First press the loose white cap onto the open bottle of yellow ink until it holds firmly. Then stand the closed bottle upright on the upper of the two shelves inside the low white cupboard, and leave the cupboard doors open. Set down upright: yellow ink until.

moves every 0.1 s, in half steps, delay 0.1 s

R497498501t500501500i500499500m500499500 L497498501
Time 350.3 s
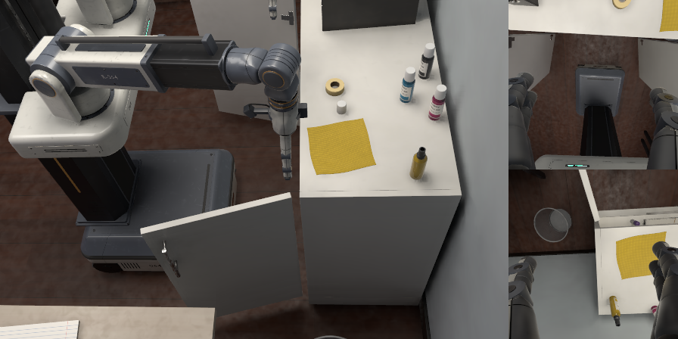C557 R491749420500600500506500600126t500425646i512574647m488574647e468694430 L488734529500600500494500400126t500575645i512426647m488426647e465683535

R505506512502496497500t500509500i500491500m500491500
R514518528506490490500t500512500i500488500m500488500
R523534552509482480500t500511499i500489499m500489499
R535548572514476471500t500508499i500490499m500490499
R542556588515470465500t500506500i500489500m500489500
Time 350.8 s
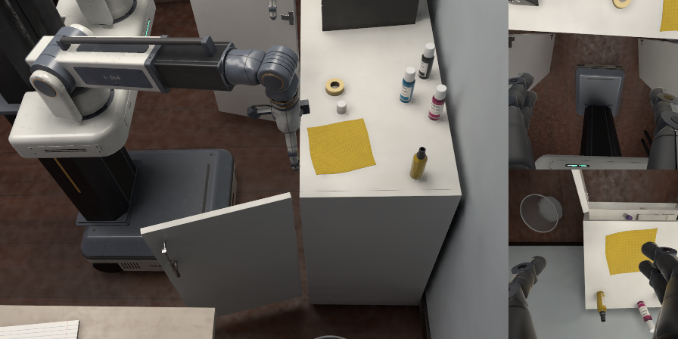C557 R495754428509599505496495600105t500438645i512560647m488560647e467698432 L487735529500600500494500400126t500575645i512426647m488426647e465683535

R543558595517470461500t500506500i500488500m500488500
R542558597517470461500t500506500i500488500m500488500
R543556595516470459500t500507500i500488500m500488500
R543556595515470458500t500508500i500495500m500495500
R540556596515472458500t500509500i500495500m500495500
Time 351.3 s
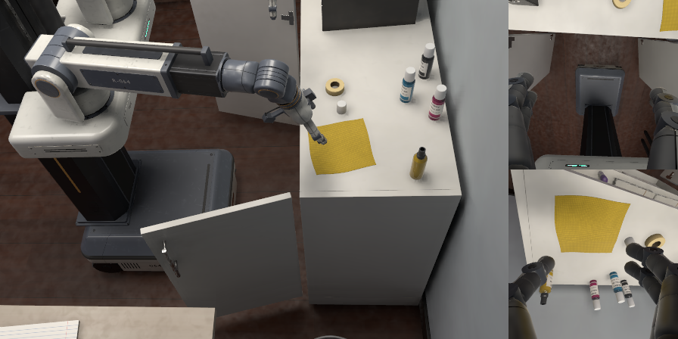C557 R508770452537589525467488594078t500448646i512543647m488543647e461715443 L487735529500600500494500400126t500575645i512426647m488426647e465683535

R536556596513474457500t500509500i500496500m500496500
R532554594513476457500t500509500
R524546584510478462500i500492500m500492500
R519534568506484469500t500502500i500499500m500499500
R514522549504490477500t500509499i500494499m500494499
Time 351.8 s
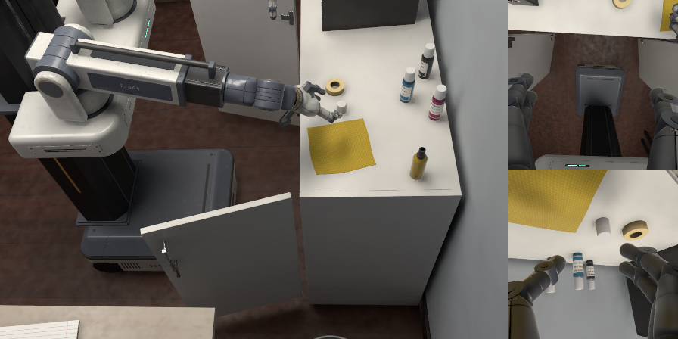C557 R517783476558569543444495583059t500460646i512536647m488536647e458736454 L487735529500600500494500400126t500575645i512426647m488426647e465683535

R509512533503494486500t500501500i500502500m500502500
R504506521503496490500
R502502513501498494500
R501500507
R500498504
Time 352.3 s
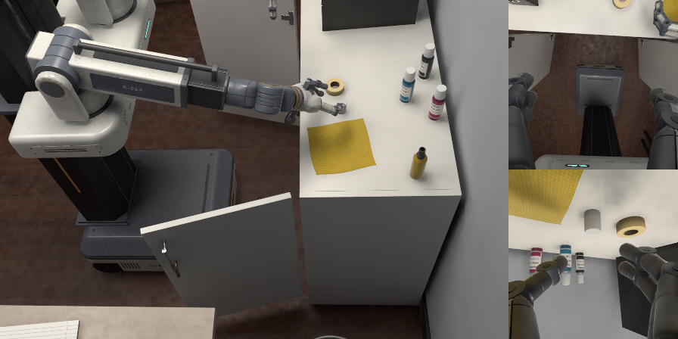C557 R520786483563562547441500580059t500462646i512537647m488537647e457743458 L487735529500600500494500400126t500575645i512426647m488426647e465683535

hold
hold
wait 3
R497494501
hold
hold
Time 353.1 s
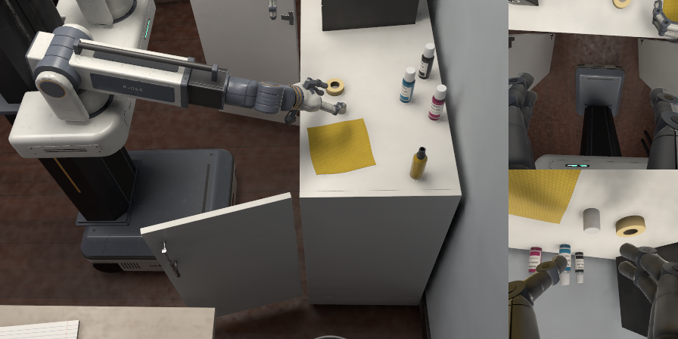C557 R520786483563562547440500580059t500461646i512537647m488537647e457743459 L487735529500600500494500400126t500575645i512426647m488426647e465683535

R499500502t500501500i500499500m500499500
R508512507t500503500i500497500m500497500
R516528512t500513498i500490499m500490499
R522544514t500504500i500497500m500497500
R522552514t500499500
